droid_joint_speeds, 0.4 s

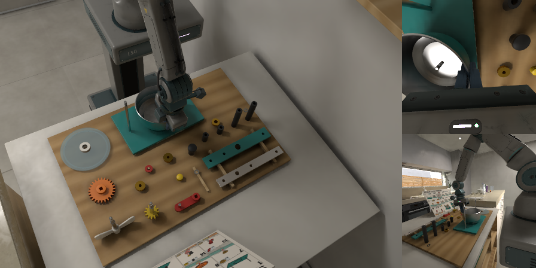R joints 20 36 12 118 -16 34 -87, 467 -80 78, -11 -1 -99, 99 2 -11, 4. Torso joints 580. Base. Camera 927 -333 954, -38 33 -87, 50 86 11

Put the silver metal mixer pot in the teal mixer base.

[-0.01, 0.04, -0.01, 0.01, -0.01, -0.04, 0.01, 1.00, 0.000, 0.000, 0.000, 0.000]
